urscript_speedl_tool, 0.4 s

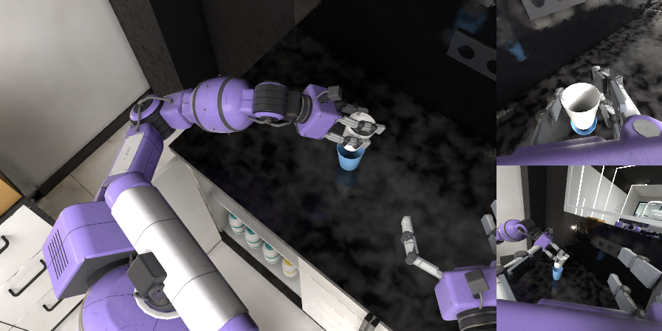R 242 822 316, -8 7 99, 100 2 8, 128. L 152 1016 619, 83 56 7, 17 -13 -98, 61. Camera 2070, -10 88 46, 99 11 0

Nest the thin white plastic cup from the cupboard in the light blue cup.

speedl(in_tool([0.000, 0.000, 0.000, 0.00, 0.00, 0.00]), a=5) # right
rq_move(0) # right
speedl(in_tool([0.004, -0.001, 0.009, 0.00, 0.00, 0.00]), a=5) # left
rq_move(134) # left
